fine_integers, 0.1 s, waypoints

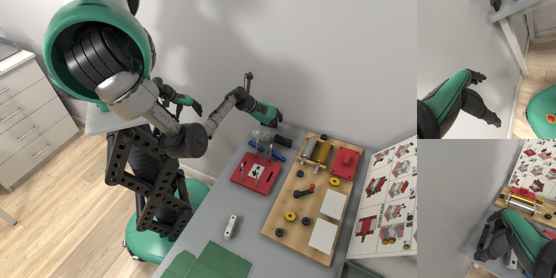R 498 29 826, 29 37 -88, 79 -62 0, 56, tips 15 -2 124, 15 95 125, 6 43 74, -10 40 66, -22 39 60. L 185 247 744, 0 0 -100, -100 0 0, 96, tips 15 12 123, 21 -106 124, 4 -106 125, -13 -107 122, -28 -104 102. Base. Camera 126 -722 1579, 10 69 -72, 97 -24 -9
49767,2901,82553,-25718,-12535,-6378,5570,1463,-178,12443,1543,9460,12514,602,4324,7423,-1004,4021,6616,-2157,3924,5975,18467,24671,74437,-22180,22220,10,9600,1505,1200,12308,2110,-10567,12423,399,-10621,12529,-1255,-10689,12155,-2816,-10438,10222,0,0,0

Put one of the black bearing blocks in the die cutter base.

49766,2931,81343,-25640,-12635,-6368,5559,1546,-148,12370,1548,9480,12511,602,4417,7386,-989,4013,6679,-2136,3934,5980,18489,24674,74414,-22213,22216,2,9600,1503,1198,12309,2111,-10565,12424,399,-10619,12530,-1256,-10691,12154,-2816,-10437,10222,2,0,0
